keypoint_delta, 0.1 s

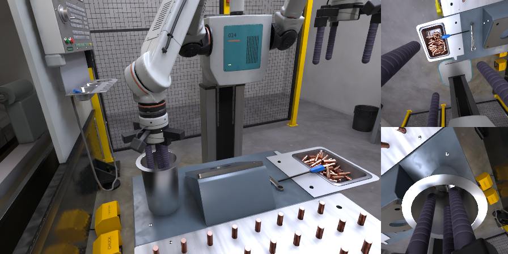R -97 319 493, 0 100 0, -85 0 -52, 29. L 400 74 634, 0 100 0, -96 0 -26, 116. Camera 1137, -2 38 93, 100 5 0

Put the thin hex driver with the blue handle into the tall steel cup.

R509454501499501500499500501 L537496516
